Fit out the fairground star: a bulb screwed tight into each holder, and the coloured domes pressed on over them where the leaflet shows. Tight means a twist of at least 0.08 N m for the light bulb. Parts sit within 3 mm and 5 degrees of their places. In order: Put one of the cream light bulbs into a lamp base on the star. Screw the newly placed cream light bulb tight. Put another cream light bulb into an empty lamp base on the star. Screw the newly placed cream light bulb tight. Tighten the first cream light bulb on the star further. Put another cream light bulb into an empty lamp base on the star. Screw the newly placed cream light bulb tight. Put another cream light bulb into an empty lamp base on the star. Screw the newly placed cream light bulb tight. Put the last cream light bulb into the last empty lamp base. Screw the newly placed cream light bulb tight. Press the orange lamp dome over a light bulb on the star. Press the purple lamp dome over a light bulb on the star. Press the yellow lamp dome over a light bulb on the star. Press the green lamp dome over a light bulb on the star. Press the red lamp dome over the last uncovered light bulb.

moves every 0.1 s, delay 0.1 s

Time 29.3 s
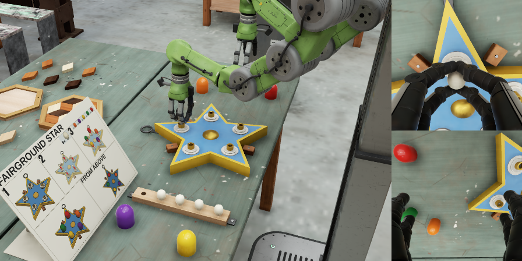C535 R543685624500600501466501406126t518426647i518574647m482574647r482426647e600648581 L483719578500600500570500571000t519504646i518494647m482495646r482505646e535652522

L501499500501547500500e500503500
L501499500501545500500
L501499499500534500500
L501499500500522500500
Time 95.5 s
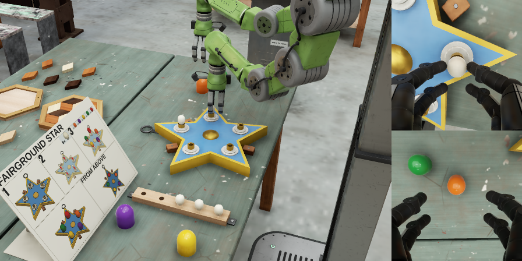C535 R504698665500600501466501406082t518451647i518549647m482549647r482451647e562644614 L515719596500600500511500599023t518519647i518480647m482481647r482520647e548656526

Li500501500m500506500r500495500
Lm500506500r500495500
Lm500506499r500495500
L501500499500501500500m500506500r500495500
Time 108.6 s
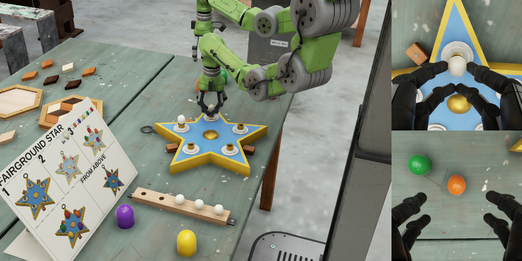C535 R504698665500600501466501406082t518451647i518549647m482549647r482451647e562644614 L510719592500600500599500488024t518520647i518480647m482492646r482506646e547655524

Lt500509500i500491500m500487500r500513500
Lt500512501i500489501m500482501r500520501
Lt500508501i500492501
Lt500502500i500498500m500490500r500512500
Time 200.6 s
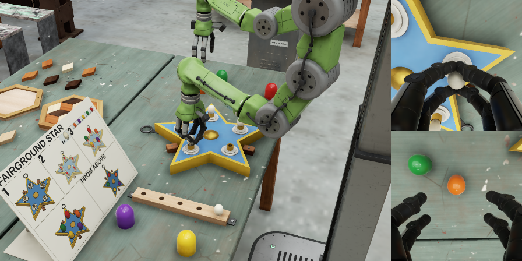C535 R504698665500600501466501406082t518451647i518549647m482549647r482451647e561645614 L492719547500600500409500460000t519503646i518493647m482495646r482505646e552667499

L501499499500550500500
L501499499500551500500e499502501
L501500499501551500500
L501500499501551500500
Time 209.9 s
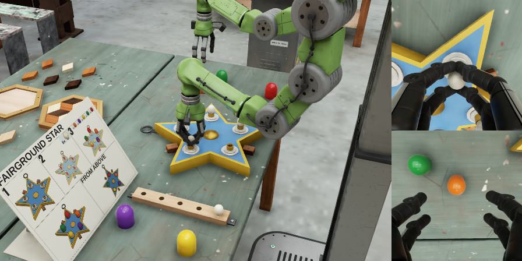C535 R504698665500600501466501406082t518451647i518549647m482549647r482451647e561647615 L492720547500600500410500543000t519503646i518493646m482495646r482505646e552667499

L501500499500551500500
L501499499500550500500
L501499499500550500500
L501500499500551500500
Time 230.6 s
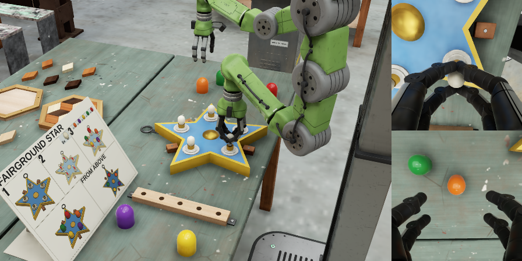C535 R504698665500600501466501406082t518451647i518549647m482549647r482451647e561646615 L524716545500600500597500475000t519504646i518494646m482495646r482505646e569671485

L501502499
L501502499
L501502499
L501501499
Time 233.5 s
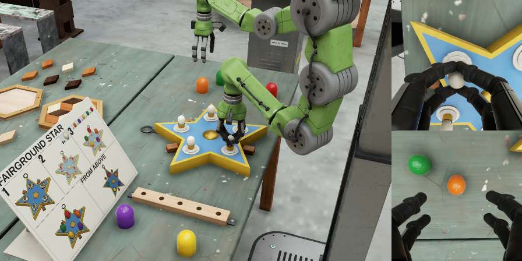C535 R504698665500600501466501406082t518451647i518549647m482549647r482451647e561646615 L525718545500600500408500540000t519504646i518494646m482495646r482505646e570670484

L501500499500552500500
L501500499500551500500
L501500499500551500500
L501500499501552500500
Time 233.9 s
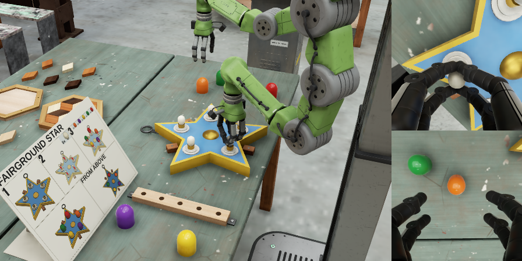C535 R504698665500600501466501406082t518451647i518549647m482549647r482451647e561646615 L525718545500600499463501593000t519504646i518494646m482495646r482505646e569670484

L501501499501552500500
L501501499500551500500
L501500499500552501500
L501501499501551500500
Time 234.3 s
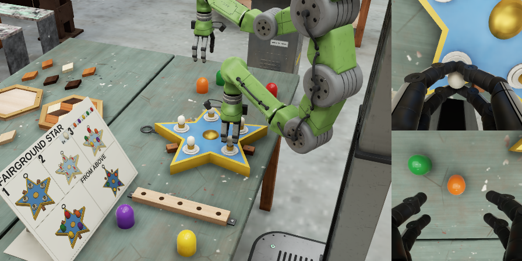C535 R504698665500600501466501406082t518451647i518549647m482549647r482451647e561646615 L525718545500600499539501592000t519504646i518494646m482495646r482505646e570668484

L501501499500551500500e500502500
Re499498500 L501500499500549500500
L501500499500538500500e500500501
L501501499500525500500
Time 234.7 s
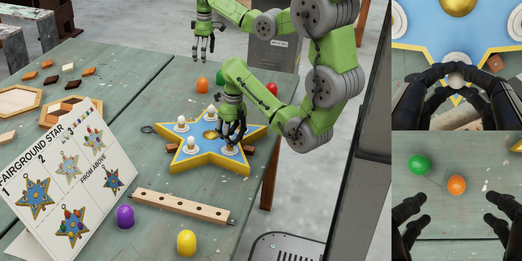C535 R504698665500600501466501406082t518451647i518549647m482549647r482451647e561646615 L525718545500600500591500541000t519504646i518494646m482495646r482505646e570668484

L501500499500513500500
hold
Lt499486493i500521489m500520489r500480489
Lt500489495i500518492m500516492r500483492
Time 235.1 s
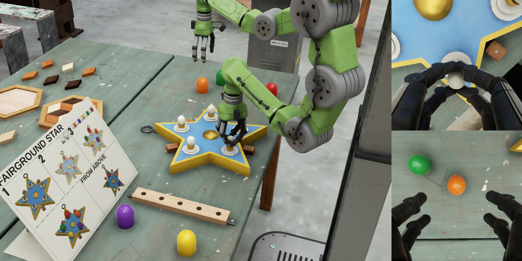C535 R504698665500600501466501406082t518451647i518549647m482549647r482451647e561647615 L525719545500600500597500525000t519504646i518494647m482495646r482506646e570668484

Lr500484492
Lt500495497i500510494m500509495r500491495
Lt499507499i500497498m500496499r500504499
Lt499515500i500488499m500487500r500513500
Li500487501m500486501r500514501
Lt500510501i500487501m500488501r500511501
Li500494501m500494501
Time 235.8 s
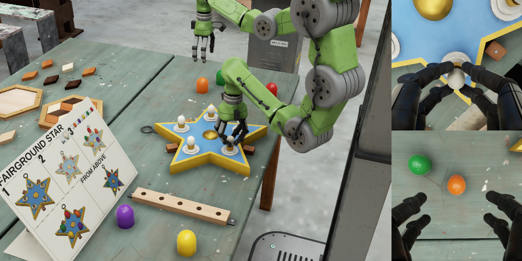C535 R504698665500600501466501406082t518451647i518549647m482549647r482451647e561646615 L525719545500600500597500525018t518518646i518484646m482484646r482517646e570668484

hold
L500500499501499500500
L500500499501491500500
L501499499500480500500
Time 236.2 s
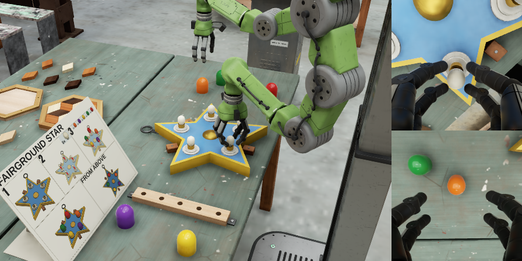C535 R504698665500600501466501406082t518451647i518549647m482549647r482451647e561646615 L525719545500600500595500531024t518520647i518480647m482480647r482520646e570668484

L501499499500465500500
L500499499500452500500
L500500499500447500500
L501500499500446500500
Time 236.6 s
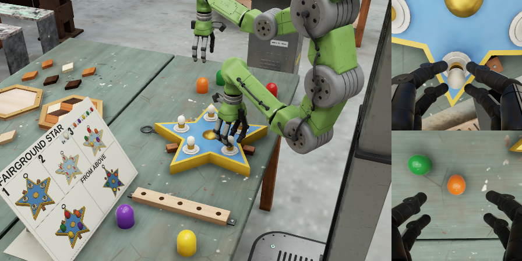C535 R504698665500600501466501406082t518451647i518549647m482549647r482451647e561646615 L525719545500600500565500576024t518520647i518480647m482480647r482520646e570669484

L501500499500446500500
L500499499500447500500
L501499499500446500500
L501500499500445500500
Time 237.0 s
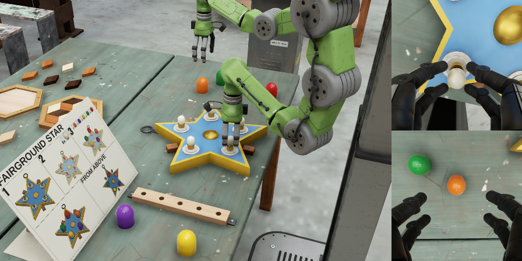C535 R504698665500600501466501406082t518451647i518549647m482549647r482451647e561646615 L525719545500600500488500599024t518520647i518480647m482480647r482520646e570670484

L501500499500446500500
L501500499500447500500
L500499499500446500500
L500499499500446500500
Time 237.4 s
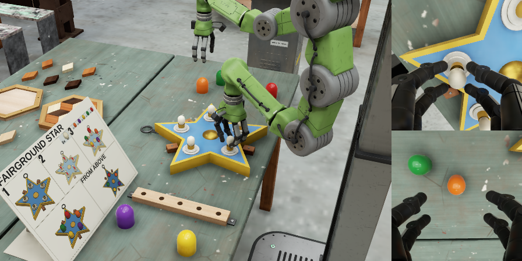C535 R504698665500600501466501406082t518451647i518549647m482549647r482451647e561647615 L525719545500600500419500559024t518520647i518480647m482480647r482520646e570671484

L501500499500446500500
L501500499500447500500
L501500499500446500500
L501499499500446500500
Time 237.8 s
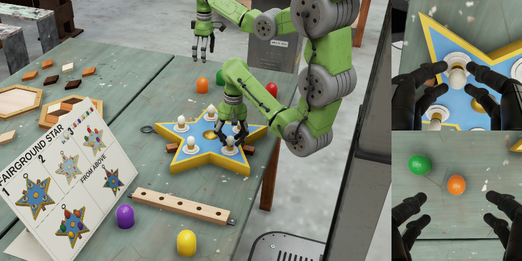C535 R504698665500600501466501406082t518451647i518549647m482549647r482451647e561646615 L525719545500600500402500481024t518520647i518480647m482480647r482520646e570672484

L500499499500446500500
L500500499500446500500
L501500499500446500500
L501500499500446500500
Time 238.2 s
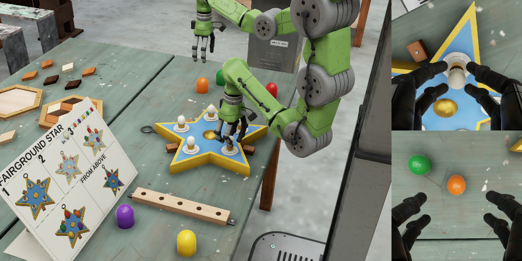C535 R504698665500600501466501406082t518451647i518549647m482549647r482451647e561647615 L525719546500600500447500415024t518520647i518480647m482480647r482520646e570672484

L501500499501446500500
L500499499501447500500
L500499499500446500500
L501499499500446500500
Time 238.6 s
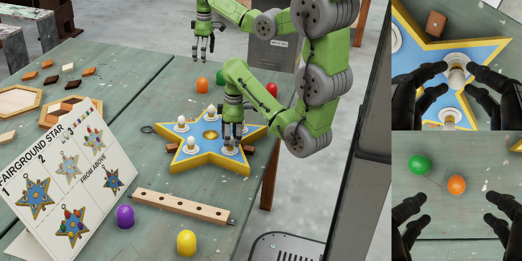C535 R504698665500600501466501406082t518451647i518549647m482549647r482451647e561647615 L525719545500600500526500403024t518520647i518480647m482480647r482520646e569672484

L501500499500446500500
L500500499500449500500
L500499499501459500500
L501499499501473500500
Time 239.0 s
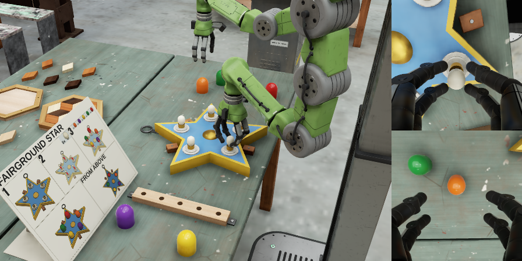C535 R504698665500600501466501406082t518451647i518549647m482549647r482451647e561647615 L524718545500600500589500455024t518520647i518480647m482480647r482520646e569673484

L501500498500486500500
hold
hold
hold
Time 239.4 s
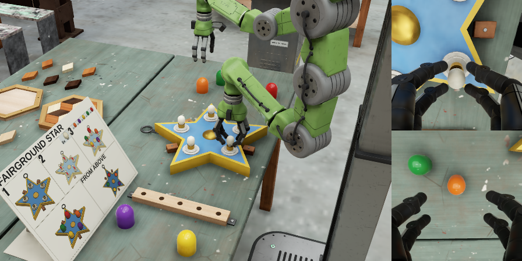C535 R504698665500600501466501406082t518451647i518549647m482549647r482451647e561647615 L525719545500600500594500466024t518520647i518480647m482480647r482520646e569673484

Lt500495500i500505500m500505500r500495500
hold
Lt500495500i500505500m500505500
Lt500495500i500505500m500505500r500495500
Lt500495500i500505500m500505500r500495500
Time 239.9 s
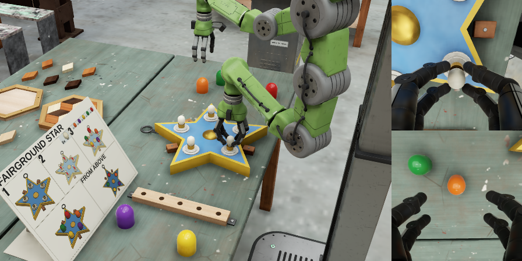C535 R504698665500600501466501406082t518451647i518549647m482549647r482451647e561647615 L525719545500600500594500466013t518514647i518485647m482485647r482515646e569673484

Lt500495500i500505500m500505500r500495500
Lt500495500i500505500m500505500r500495500
Lt500495500i500505500m500505500r500495500
Lt500495500i500505500m500506500r500495500
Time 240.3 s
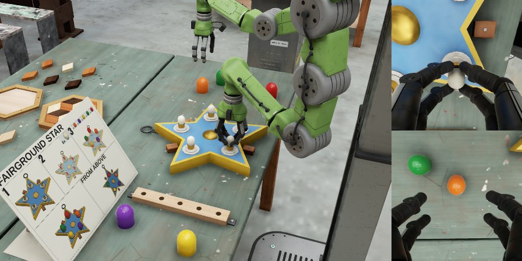C535 R504698665500600501466501406082t518451647i518549647m482549647r482451647e561647615 L525719545500600500594500466001t518508647i518491647m482491647r482509647e569673484

Lt500496500i500505500r500495500
L501500499500504500500t500496498i500507497m500507497r500494497
L501500499500512500500t500489495i500515493m500516492r500486493
L501500499500525500500t500486493i500520490m500520490r500481490
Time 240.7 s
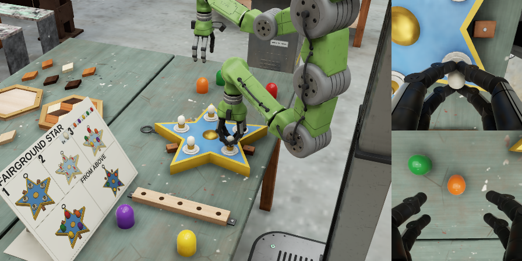C535 R504698665500600501466501406082t518451647i518549647m482549647r482451647e561647615 L525719545500600500592500462000t518506647i518493647m482493647r482506647e569673484

L501500499500540500500
L501500499500548500500i500520490m500519490r500481491
L501500499500550500500t500486492i500522488m500521488r500479489
L501500499500551500500t500484491i500524486m500523486r500477487
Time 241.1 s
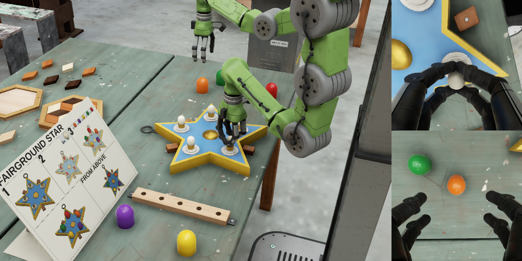C535 R504698665500600501466501406082t518451647i518549647m482549647r482451647e561647615 L525719545500600500554500416000t519504646i518493647m482495646r482505646e570672484

L501500499500550500500i500525486m500525486r500476487
L501500499500550500500t500484491
L501499499500551500500
L501500499500551500500m500524486r500476486
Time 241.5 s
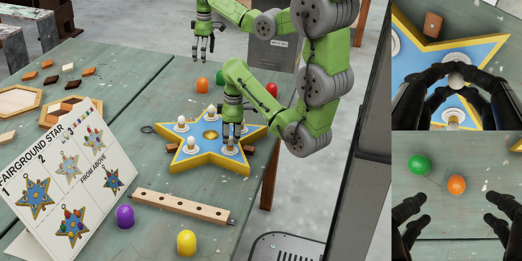C535 R504698665500600501466501406082t518451647i518549647m482549647r482451647e561647615 L525719545500600500471500404000t519504646i518494647m482495646r482505646e570672484

L501500500500551500500
L501499499500550500500
L501500499500551500500
L501500499500551500500e499502501
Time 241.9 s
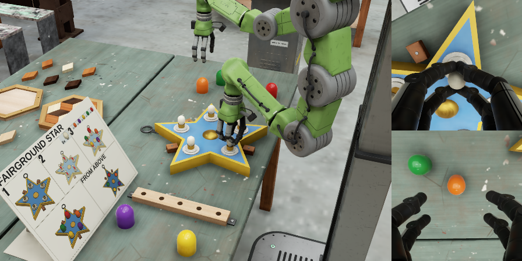C535 R504698665500600501466501406082t518451647i518549647m482549647r482451647e561647615 L525719546500600500418500443000t519504646i518494647m482495646r482505646e570671484

L501499499500551500500
L501500499500550500500
L501500499500550500500
L501500499500551500500
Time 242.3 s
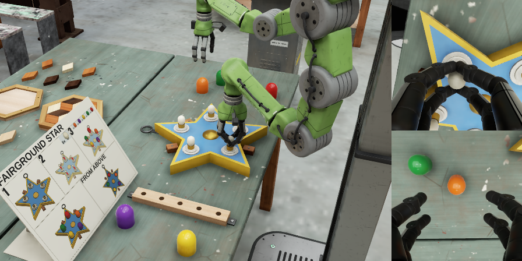C535 R504698665500600501466501406082t518451647i518549647m482549647r482451647e561647615 L525719545500600499401500517000t519504646i518494647m482495646r482505646e570671484

L501500499500551500500
L501500499500551500500
L501500499500550500500
L501500499501550500500
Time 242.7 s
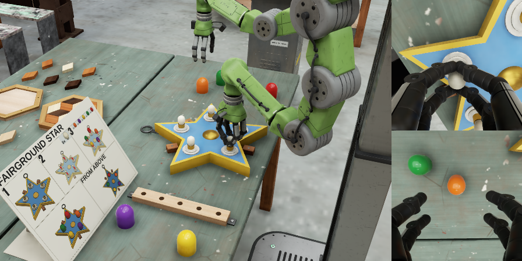C535 R504698665500600501466501406082t518451647i518549647m482549647r482451647e561647615 L525719545500600499441500581000t519504646i518494647m482495646r482505646e570670484

L501499499501551500500
L501500499500550500500
L501500499500550500500
L501500499500550500500
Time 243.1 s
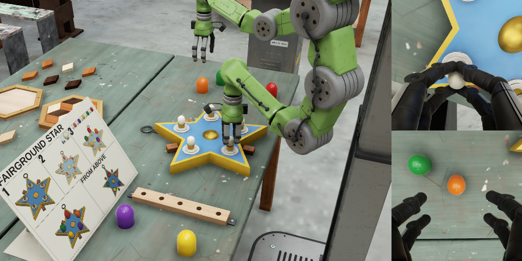C535 R504698665500600501466501406082t518451647i518549647m482549647r482451647e561647615 L525719545500600500514500599000t519504646i518494647m482495646r482505646e570669484

L501500499500551500500
L501500499500551500500
L501500499500550500500
L501500499500544500500
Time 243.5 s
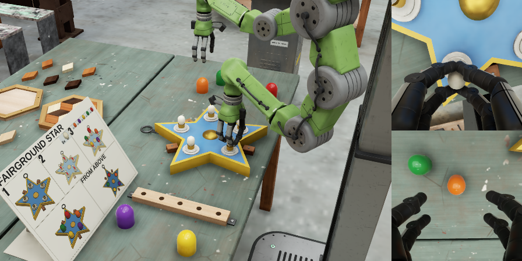C535 R504698665500600501466501406082t518451647i518549647m482549647r482451647e561647615 L525719545500600500579500562000t519504646i518494647m482495646r482505646e570667484

L501500499501531500500
L501500499501518500500
L501499499500507500500
hold
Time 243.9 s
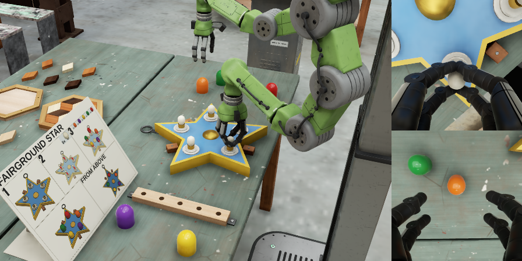C535 R504698665500600501466501406082t518451647i518549647m482549647r482451647e561647615 L525719545500600500597500525000t519504646i518494647m482495646r482505646e570667483

L501500500500500500500
hold
Lt500487493i500522488m500521488r500479489
Lt500498497i500508494m500507494r500493495
Lt500511500i500493499m500491499r500509499
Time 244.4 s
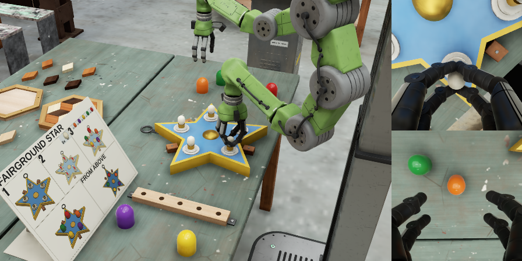C535 R504698665500600501466501406082t518451647i518549647m482549647r482451647e561647615 L525719545500600500597500525000t519504646i518494646m482495646r482505646e570667484

Lt500516500i500487500m500486500r500515500
Lt500514501m500487501
Li500489502m500489502r500509502
Li500496501m500495501
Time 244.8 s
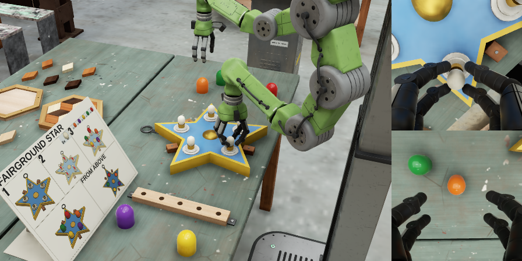C535 R504698665500600501466501406082t518451647i518549647m482549647r482451647e561647615 L525719545500600500597500525022t519520646i518482646m482482646r482519646e570667484

Lm500498500
L500499498500495500500
L500499498500486500500
L501500499500473500500
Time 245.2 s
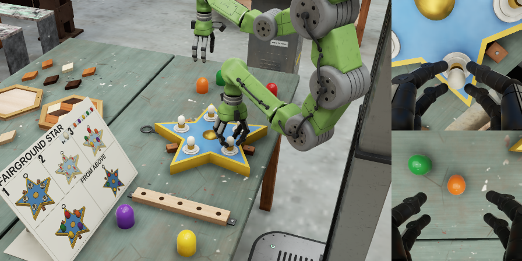C535 R504698665500600501466501406082t518451647i518549647m482549647r482451647e561647615 L525719545500600500592500539024t519520646i518480647m482480646r482520647e570667484

L501500499500458500500
L501499499500449500500
L500500499500447500500
L500500499500447500500
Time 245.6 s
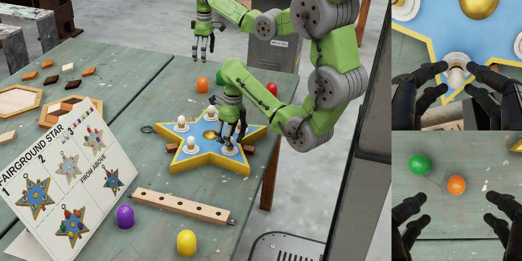C535 R504698665500600501466501406082t518451647i518549647m482549647r482451647e561647615 L525719545500600500549500587024t519520646i518480647m482480646r482520647e570668484

L501500499500447501500
L501499499500446501500
L501499499500446500500
L500499499500447500500
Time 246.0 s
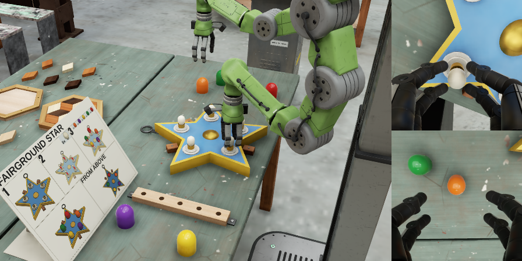C535 R504698665500600501466501406082t518451647i518549647m482549647r482451647e561647615 L525719545500600500470500595024t519520646i518480647m482480646r482520647e570669484

L500500499500447500500
L501500499500446500500
L501500499500446500500
L501500499500446500500
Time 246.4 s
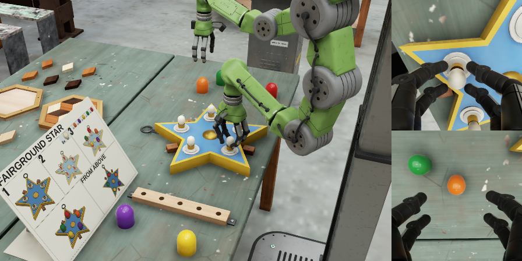C535 R504698665500600501466501406082t518451647i518549647m482549647r482451647e561647615 L525719545500600500410500544024t519520646i518480647m482480646r482520647e570671484

L501500499500446500500
L500499499500446500500
L501500499500446500500
L501500499500446500500
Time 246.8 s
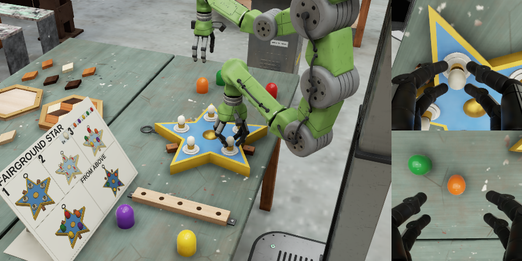C535 R504698665500600501466501406082t518451647i518549647m482549647r482451647e561647615 L525719545500600500407500464024t519520646i518480647m482480646r482520647e570671484

L500499499500447500500
L500499499500447500500
L501500499500446500500
L501500499500447500500
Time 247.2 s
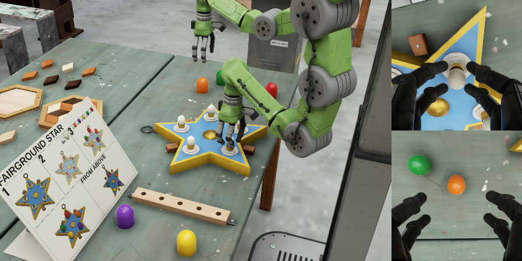C535 R504698665500600501466501406082t518451647i518549647m482549647r482451647e561647615 L525719545500600500472500404024t519520646i518480647m482480646r482520647e570672484

L501499499500447500500
L501499499500446500500
L500500500500446500500
L500500499500447500500
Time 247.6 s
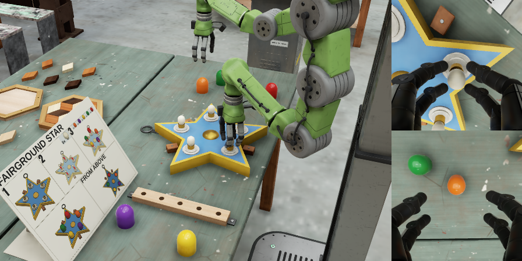C535 R504698665500600501466501406082t518451647i518549647m482549647r482451647e561647615 L525719546500600500542500409024t519520646i518480647m482480646r482520647e569673484

L501500499500446501500
L501500499500453501500
L500499499501467500500
L500499499501480500500
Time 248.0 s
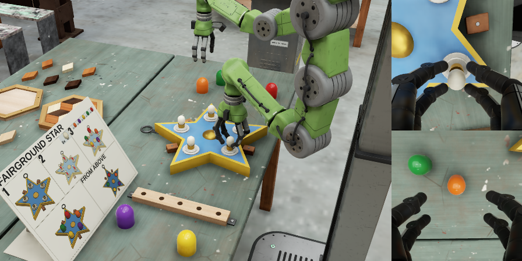C535 R504698665500600501466501406082t518451647i518549647m482549647r482451647e561647615 L525719545500600500590500456024t519520646i518480647m482480646r482520647e569673484

L501500499500492500500
hold
L501499499500500500500
hold
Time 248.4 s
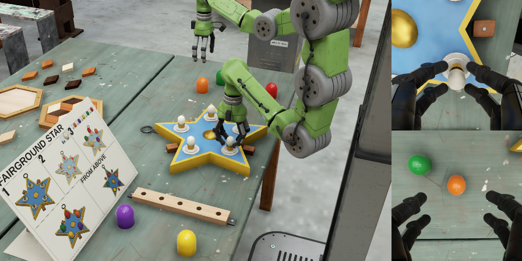C535 R504698665500600501466501406082t518451647i518549647m482549647r482451647e561647615 L525719545500600500593500462024t519520646i518480647m482480646r482520647e569673484

hold
Lt500496501i500506500m500504501r500494500
hold
Lt500496500i500506500m500505500
Lt500494500i500506500m500506500r500494500
